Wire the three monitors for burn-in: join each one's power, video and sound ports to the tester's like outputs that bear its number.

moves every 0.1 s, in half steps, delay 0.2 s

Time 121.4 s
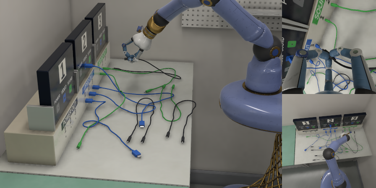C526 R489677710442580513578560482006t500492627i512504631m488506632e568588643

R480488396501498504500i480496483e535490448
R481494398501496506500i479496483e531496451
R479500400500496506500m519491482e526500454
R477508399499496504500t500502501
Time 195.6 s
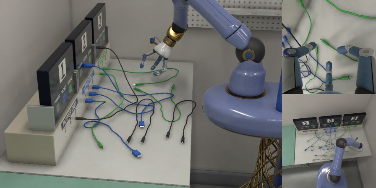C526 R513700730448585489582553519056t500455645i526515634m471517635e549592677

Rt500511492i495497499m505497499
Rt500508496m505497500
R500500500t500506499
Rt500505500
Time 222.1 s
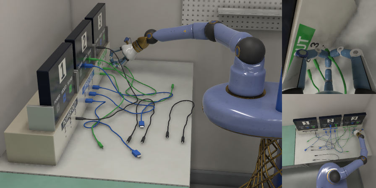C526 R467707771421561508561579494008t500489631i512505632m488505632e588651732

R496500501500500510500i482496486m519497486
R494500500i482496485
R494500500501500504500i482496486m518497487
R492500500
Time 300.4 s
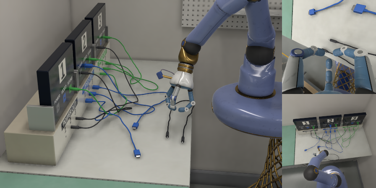C526 R536694612478588457532548582024t500480632i517510632m483510632e594576608

R525540485491470498500e445540485
R514536488493478498500e452538483
R506530490496486499500
R503516495
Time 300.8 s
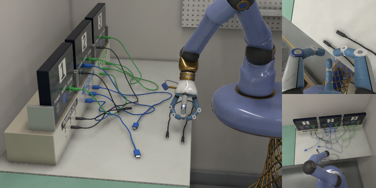C526 R543702609491585449513552584024t500480632i517510632m483510632e583583605

R500504500
hold
hold
R494516477500502498500
R491534455500504498500
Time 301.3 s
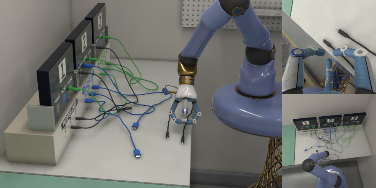C526 R544705608494585447510553584024t500480632i517510632m483510632e579587603

R491544455
R494544468
R495538481499502502500e485536475
R498528490
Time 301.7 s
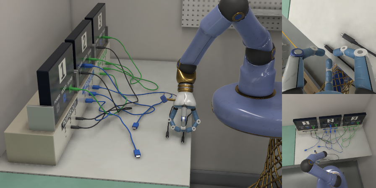C526 R542711601494585447511553584024t500480632i517510632m483510632e577591599

R499514496
hold
Ri500503502m499503502
Ri500504502
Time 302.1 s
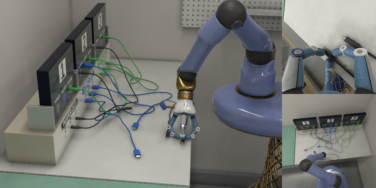C526 R542716599493585447512553584022t500480632i517507631m483507631e575596596

Rt500503500i499502502m501502502
Rt500505500i496501502m503500502
Rt500505500i496500501
Rt500504500i495500501m504500501
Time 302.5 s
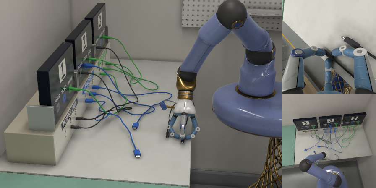C526 R542716599493585448512553584021t500482632i517507632m483507631e576596595

Rt500499500i495500500m505500500
Ri495500500m503501500
R498508499t500502499i496500498m505500498
R498502499t500504499
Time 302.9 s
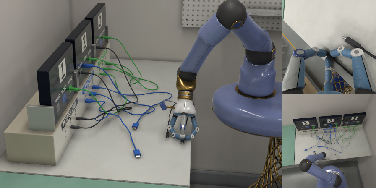C526 R542716599493585447512553584014t500484632i512505632m486505632e575596596

R500496498
R500486498i498500499
R500474500i496499497m505498497
R500466500t500502499i495498497m506498497
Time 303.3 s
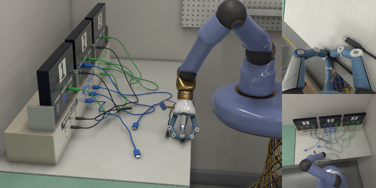C526 R542715598493585447512553584011t500487631i511505632m487506632e576596596

R500466500i494498496m506498496
R500478500t500502499m507498496
Rt500502499i492498495m508497495
Rt500502499i492497495
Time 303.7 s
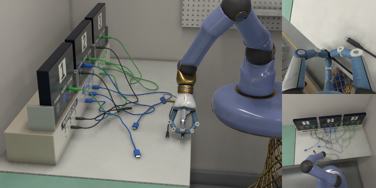C526 R542708598493584447512554584009t500488630i512505632m487505632e580589599

Rt500502499i491497494m509497494
R498498500t500502499i490497493m510497493
R487488499t500502499i489497493m511496493e504498499
R474480496500502500500t500503499i489497492m512496492
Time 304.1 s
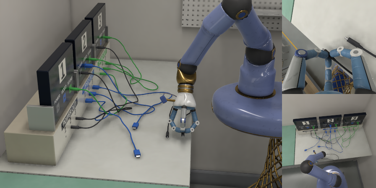C526 R542708598493584447512554584008t500489629i512504631m488505632e580589599

R461476493498510500500i488496491m512496491
R451480492496522501500i487496491m513495490
R440488492494530501500i486496490m514495489
R434498492494534501500t500503499m514494489e492512492
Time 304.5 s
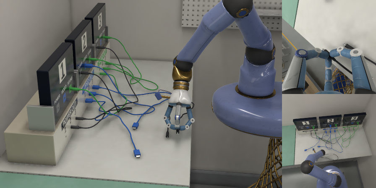C526 R535704597490584446516554582007t500490629i512504631m488506632e581588600

R429502489494536501500i485496489m515494488
R428502485495538503500i484496488m516494487
R427504487495538505500t500504498i483496487m517493486
R427504489495538505500e494520483
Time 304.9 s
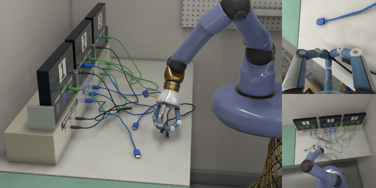C526 R518704595474581448538558572007t500491628i512504631m488506632e578590599

R429504487495538505500i482495486m518492485
R428504485495538505500i481495485m519492484
R427502487496538507500t500504499i480495484m519492483
R425500490496540507500i480495483m520492482
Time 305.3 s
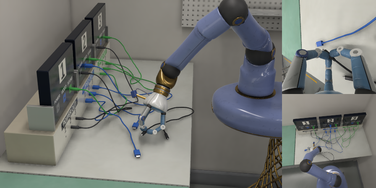C526 R502705592459579454554562557006t500492627i511504631m488506632e576594596

R427500489496538507500i479495483e497526480
R427502487498538507500t500503500e496530476
R427502487498538507500t500502501e495530479
R429500487498538507500t500501502i479496483
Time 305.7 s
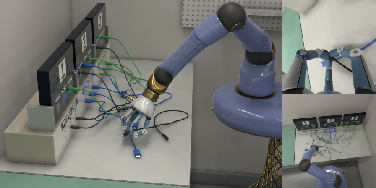C526 R488705590446576463564565541006t500493627i511504631m488506632e575598594

R429502487500538508500
R426502485500538508500t500500503m519492483
R426504485500538508500i480497483
R429504487500538508500t500499503m518492484
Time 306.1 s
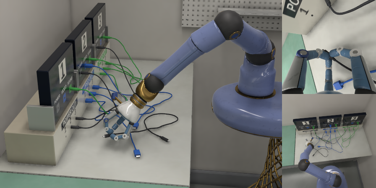C526 R472705588435573479570568522006t500493627i511504632m488506632e573604591

R427504489500538508500
R428506493500536508500
R435506497500532506500
R449506500501524504500
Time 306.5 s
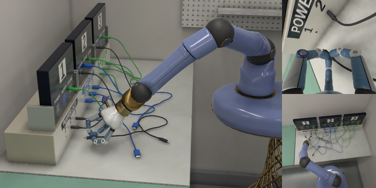C526 R456706586428569497569572502006t500492628i511504632m488506632e566611592

R459504502501514504500t500499503i480498483m519493483
R470504503m518493484
R484500502t500499503
Ri481499484
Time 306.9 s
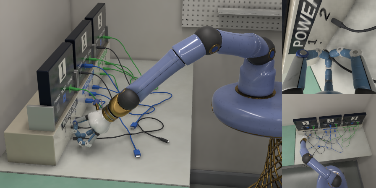C526 R446707586427568509567574492007t500491629i511504632m488506632e558619597

Rt500500501
R500500500i481499485m518494485
R500500500500502500500
R499500504499506504500m517494485
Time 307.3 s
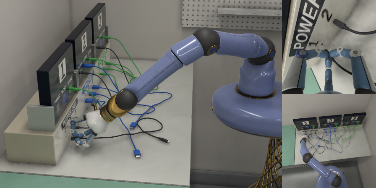C526 R444708586426567508567574492008t500490631i511504631m487506632e556620598

R500498506500510510500
R500498506503512512500t500500501i482499486
R498498507503512512500i481499485
R497498505500508510500t500501500i481498485m518494485
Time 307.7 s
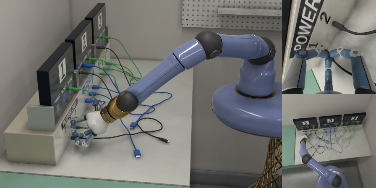C526 R444707588424563513562577489008t500490631i510505631m487505632e559623593

R500498500
hold
Rm518495485
hold
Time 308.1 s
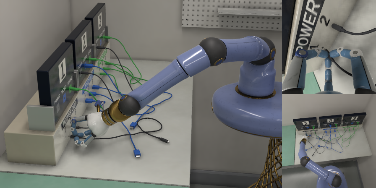C526 R444707588421560516558580487008t500489631i510505631m487505632e561626590

R496498501500494500500
R494498501500490502500m519495485
R493500504
R492500502
R490500500i481498485
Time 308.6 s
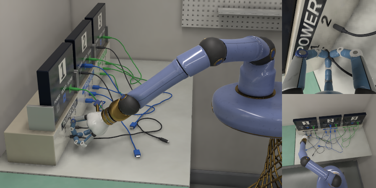C526 R443707588420559513558581490008t500489631i510505631m487505632e561627590

R490498502
R494498501500498500500i482498486
Rt500502499i482497485
R499500502500500500500
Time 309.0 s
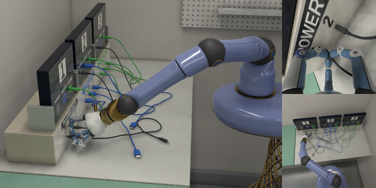C526 R441707588420559513558581490008t500489631i510505631m487506631e560627591

hold
Rt500503498i480496483m522493481
R494500501501500504500t500504498i479495482m523492480
R492500500502500508500i479495481
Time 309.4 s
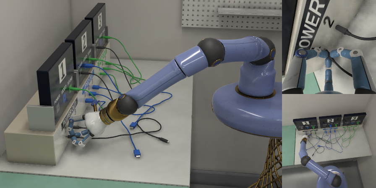C526 R441707588420559512558581490008t500489631i510505631m487506631e560627591

R488500501500500510500i479496483m522493482
R486498503500500510500
R486498503502500508500t500504498
R484498504
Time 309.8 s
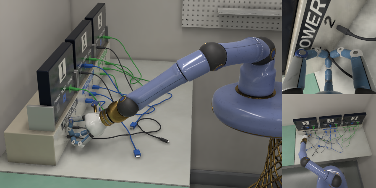C526 R440707588417555512554583491008t500490631i510506631m487506631e562632587

R486500503
hold
hold
R499500502500500502500
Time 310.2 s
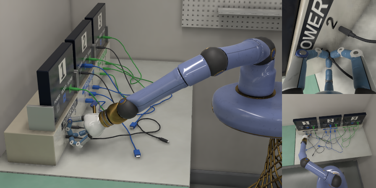C526 R439707588416553513552585491008t500490630i510507631m488507631e562634587

R504498501
hold
hold
Rt500502499i484495488m516493487
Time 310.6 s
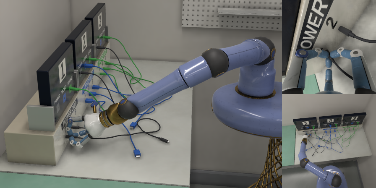C526 R439707588416552513552585492008t500490631i510506631m488506631e563634586

Rt500501499i494498496m506498496
Rt500499500i500501500m500501500
Ri501501500m499501500
Rt500497500i502502500m499501500
Rt500497500i502502500m499501500
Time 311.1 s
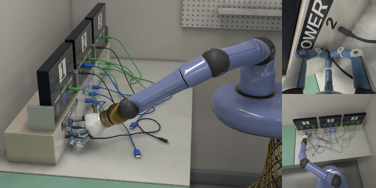C526 R439707589416552513552585491009t500490630i511506631m486507632e563634586

Rt500493501i505504500m496503500
Rt500490501i507505500m492506500
Ri506503501m494505501
Rt500495501i504502501m498502501
Rt500496502
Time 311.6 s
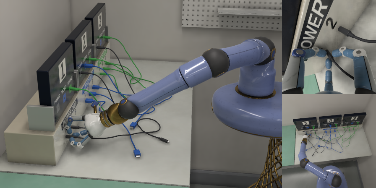C526 R439707589416552513552585491021t500482631i516510631m482510632e563634586

Rt500496502
Rt500495503
R498500500
Rt500495503
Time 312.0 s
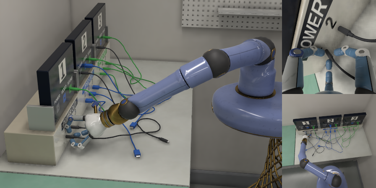C526 R440707589416552513551585491028t500479631i519512632m480512633e564635585

Rt500495502
Rt500495502
R498496500t500500501i498499500m503498500
R504488499t500502500i498498499m503498499
R512478499t500506497i493495496m508495495
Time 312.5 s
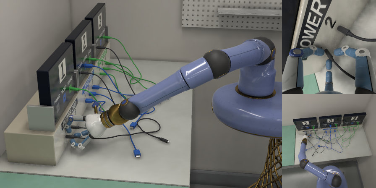C526 R440707588415552513551585491029t500478632i519512632m480512633e564635585

R532468496t500510494i488493492m512493491
R548458494t500509495i489494493m511494493
R562454493t500496503i504503504m495503504
R571450495500502500500
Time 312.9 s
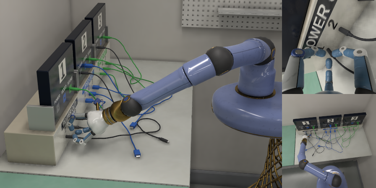C526 R444702588416552513551585491009t500486628i511506627m490506627e570629581

R577450493
R577452493i504502502
R564458492
R548468494
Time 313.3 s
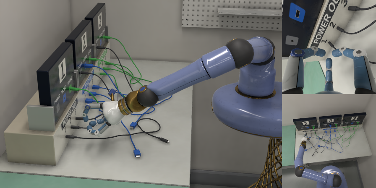C526 R457693587416552512551585491021t500481632i516509632m484509632e582622576

R528484497
hold
hold
hold
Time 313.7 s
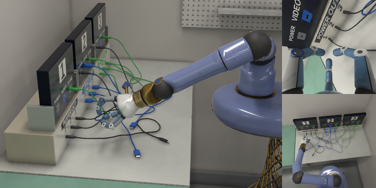C526 R468686585416552513551585491024t500480633i517510632m483510632e593615574

Rm499500501
Rt500493506i506504506m493504506
Rt500478513i523513515m477513515
Rt500458515i538522515m462522515
Rt500451508i544526507m456526507
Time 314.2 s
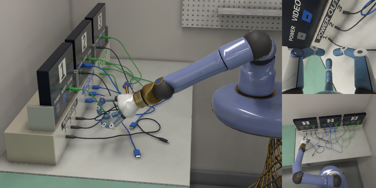C526 R468686585416552513551585491027t500478634i518511634m481510634e593615574

Ri531518500
Rt500479497i518510497m482510497
Rm493504498
hold
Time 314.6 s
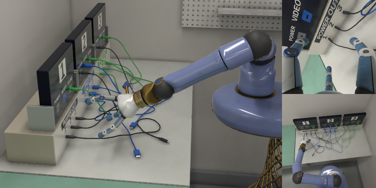C526 R468686585416552513551585491131t500427649i564537648m436537648e593615574

hold
hold
R504500501503494495500t500506500i498499500m503499500
R509502504503488489500t500512500i493496500m508496500
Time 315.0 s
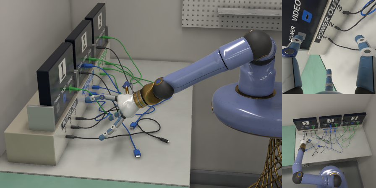C526 R468686585416552513551585491142t500418646i571541647m429541647e593615574

R516506506506482484500t500512500i490494500m510494500
R520508505508476482500t500509500i490494500m510494500
R522506507507472480500t500506500i491495500m510494500
R521506509505470480500t500505500i490495500m510494500
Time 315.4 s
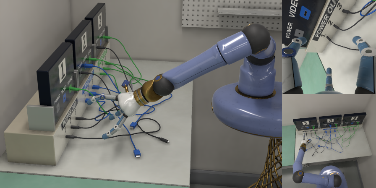C526 R470687586418557508557582498129t500429647i564537647m437537647e591609577

R521506509505468480500t500505500i490495500m510494500
R523508509506468482500t500506500i490494500m510494500
R523508509504466483500t500507500i490494500m510494500
R522508507502466483500t500508500i490494500m510494500
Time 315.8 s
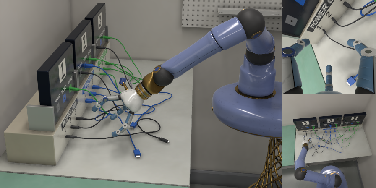C526 R475689587427568495567573516105t500437647i552530647m449529647e587599585

R521506509501466485500t500508500i490494500m510494500
R523508509499466488500t500508500i490494500m510494500
R523508509500464490500t500508500i489494500m511494500
R521508509498464490500t500510500i489494500m511494500
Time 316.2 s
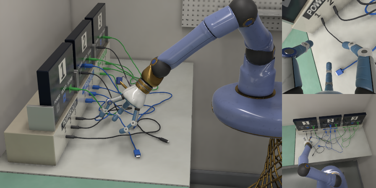C526 R480691588438576480568565534081t500446647i540523647m461522647e583593593

R521510509496464493500t500512500i489494500m511494500
R519510510496464493500t500512500i495497500m505497500
R518508508495464495500t500512500i495497500m505497500
R520508507493464496500t500512500
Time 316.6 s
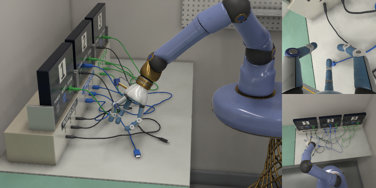C526 R485693589450579464561561551053t500458647i527516647m474515647e578591598

R521510509493464498500t500504499i492495498m507496498
R521512509492464500500t500513495i480488491m519489491
R520512507490466500500t500502500i499499500m501500500e465518517
R520512505488466501500t500509498i493496497m506496497e463522517
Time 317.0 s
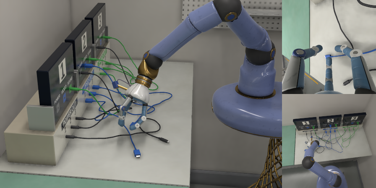C526 R490694590464578450547562563036t500472647i522513647m479512647e572592603

R520514505486466503500t500497502i510506504m490506504e460526520
R518518506484466504500
R517518502485466506500t500496502
R514518499483468506500
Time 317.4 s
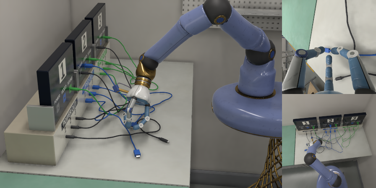C526 R496698591479572434527569567024t500477645i516509645m484509645e562598608

R514520499483472506500
R512520497483474506500
R506520492489482505500
R504520491493490504500
